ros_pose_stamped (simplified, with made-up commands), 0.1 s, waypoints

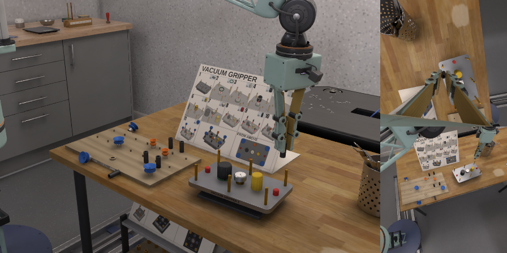R 1027 441 181, -2 0 -100, -34 -94 1, 15. Base. Camera 1532 -524 650, -61 70 -37, 75 66 0
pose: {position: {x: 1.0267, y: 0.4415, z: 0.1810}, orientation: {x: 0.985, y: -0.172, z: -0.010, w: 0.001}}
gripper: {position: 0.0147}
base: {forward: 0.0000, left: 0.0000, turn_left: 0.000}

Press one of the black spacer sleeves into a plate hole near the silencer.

pose: {position: {x: 1.0393, y: 0.4434, z: 0.1638}, orientation: {x: 0.988, y: -0.155, z: -0.001, w: -0.002}}
gripper: {position: 0.0070}
base: {forward: 0.0000, left: -0.0001, turn_left: 0.000}
